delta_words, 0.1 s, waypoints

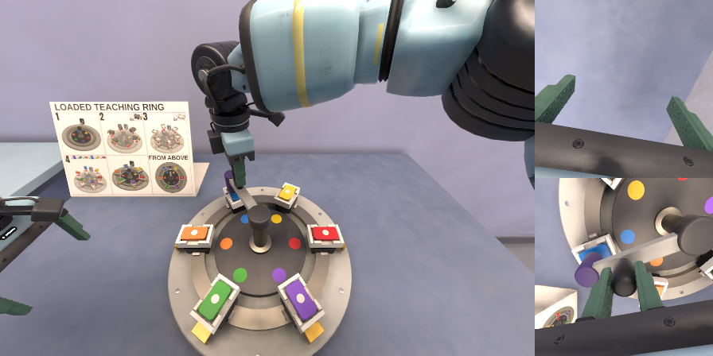R -65 264 306, 0 100 -1, 38 -1 -92, 25. L -370 319 130, 0 100 0, 0 0 -100, 110. Base. Head 0 41. Camera 449, 0 66 75, 100 0 0

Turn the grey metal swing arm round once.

R right 45 away 15 cw 20 tipright 1 close 6 L right 1 down 1 away 1 tipaway 0 B501500500 E501500
